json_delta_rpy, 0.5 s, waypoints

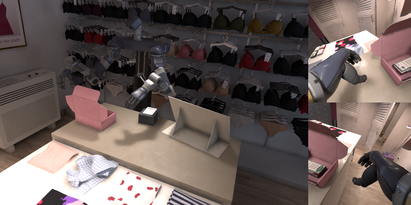R 591 -266 208, 17 42 -89, 98 -2 18, 52, tips 15 13 124, 20 81 125, 4 81 125, -12 81 121, -27 83 109. L 603 278 207, 15 -42 -89, -98 2 -17, 52, tips 15 -13 124, 21 -80 125, 4 -80 125, -12 -81 122, -28 -83 109. Base. Camera 1718 935 820, -83 -36 -41, -43 90 7

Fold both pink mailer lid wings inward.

{"right": {"position": {"x": -0.7, "y": 0.6, "z": -9.1}, "rotation": {"roll": 0.1, "pitch": -0.1, "yaw": 0.0}, "grip": 0.55, "thumb": {"thumb_x": 0.1, "thumb_y": -0.3, "thumb_z": 0.0}, "index": {"index_x": 0.0, "index_y": -0.2, "index_z": 0.0}, "middle": {"middle_x": 0.0, "middle_y": -0.1, "middle_z": 0.0}, "ring": {"ring_x": 0.0, "ring_y": 0.1, "ring_z": 0.0}, "little": {"little_x": 0.2, "little_y": 0.1, "little_z": -0.1}}, "left": {"position": {"x": -0.2, "y": 0.2, "z": -8.6}, "thumb": {"thumb_x": 0.2, "thumb_y": 0.1, "thumb_z": 0.0}, "index": {"index_x": 0.0, "index_y": 0.2, "index_z": 0.0}, "middle": {"middle_x": 0.0, "middle_y": 0.5, "middle_z": -0.1}, "ring": {"ring_x": 0.0, "ring_y": -0.3, "ring_z": 0.0}}, "base": {"forward": 0.1, "left": 0.0, "turn_left": 0.0}}
